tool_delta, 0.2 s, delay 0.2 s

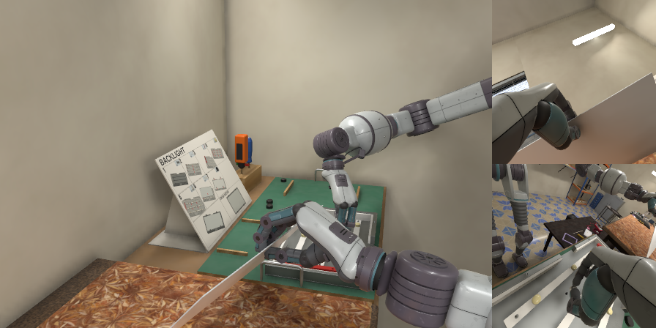R 280 554 1230, -1 99 12, 8 12 -99, 0, tips 24 44 134, 28 71 135, 9 54 83. L 37 348 697, -73 50 47, 42 87 -27, 0, tips 21 -46 152, 29 -62 153, 7 -63 153. Base. Camera 599, 0 28 96, 100 1 0

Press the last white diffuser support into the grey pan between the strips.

R503496499500500500500t501505497i500496498m500501496 L500500500500500500500t503476490i500520490m499508496 B500500500
